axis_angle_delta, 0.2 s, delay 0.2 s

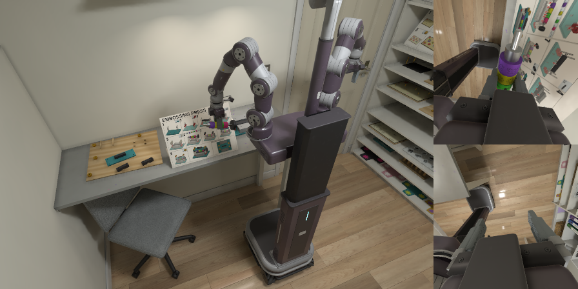R 231 -470 330, 0 0 -100, 0 -100 0, 94. L 264 331 237, 0 0 -100, 100 -1 0, 35. Base. Camera -855 701 1094, 73 -23 -65, -34 -94 -5

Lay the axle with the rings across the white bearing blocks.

right position: -0.1 -0.1 0.0
left position: -0.1 -0.1 0.1; rotation: -0.95 -0.31 -0.07 0.1; gripper: 2.5
base: -0.2 -1.9 0.0
